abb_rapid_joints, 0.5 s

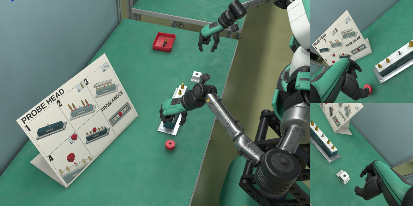R joints 102 64 -84 128 -110 70 -132, 467 -140 143, 0 0 -100, 94 34 0, 19, tips 15 23 124, 15 71 126, 6 43 74, -10 41 66, -21 39 59. L joints 125 87 -112 130 65 -68 52, 464 302 116, 1 0 -100, -100 -6 -1, 35, tips 15 -12 124, 14 -81 125, 6 -43 74, -10 -40 66, -22 -39 60. Torso joints 220. Base. Camera 203 1074 1036, 28 -64 -71, -92 -40 0
T_ROB_R: MoveAbsJ [102.2,64.4,-83.8,128.3,-109.6,69.8,-132.3], vmax, fine, tool0;
T_ROB_R: g_MoveTo 18.5;
T_ROB_R: Set_thumb [15.2,23.4,124.4];
T_ROB_R: Set_index [15.0,70.5,125.5];
T_ROB_R: Set_middle [6.1,43.3,73.7];
T_ROB_R: Set_ring [-9.8,40.7,66.1];
T_ROB_R: Set_little [-21.3,39.5,59.2];
T_ROB_L: MoveAbsJ [125.1,87.1,-111.9,130.1,65.2,-67.5,51.7], vmax, fine, tool0;
T_ROB_L: g_MoveTo 35.4;
T_ROB_L: Set_thumb [14.5,-11.7,124.1];
T_ROB_L: Set_index [14.4,-80.9,125.2];
T_ROB_L: Set_middle [5.9,-43.3,73.9];
T_ROB_L: Set_ring [-10.1,-39.9,65.9];
T_ROB_L: Set_little [-21.5,-39.2,59.6];
Set_torso [219.7];
Set_base [0.0,0.0,0.0];

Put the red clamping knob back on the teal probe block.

T_ROB_R: MoveAbsJ [102.2,64.4,-83.8,128.3,-109.7,69.9,-132.3], vmax, fine, tool0;
T_ROB_R: g_MoveTo 18.3;
T_ROB_R: Set_thumb [15.5,23.1,124.4];
T_ROB_R: Set_index [14.8,69.7,125.5];
T_ROB_R: Set_middle [6.1,43.5,73.9];
T_ROB_R: Set_ring [-9.8,40.7,66.3];
T_ROB_R: Set_little [-21.1,39.4,59.3];
T_ROB_L: MoveAbsJ [117.2,94.4,-115.6,129.0,57.2,-57.8,48.4], vmax, fine, tool0;
T_ROB_L: g_MoveTo 35.2;
T_ROB_L: Set_thumb [14.6,-12.3,124.1];
T_ROB_L: Set_index [14.4,-80.7,125.2];
T_ROB_L: Set_middle [5.7,-43.5,73.6];
T_ROB_L: Set_ring [-10.2,-39.8,65.8];
T_ROB_L: Set_little [-21.4,-39.3,59.4];
Set_base [0.1,0.1,0.0];
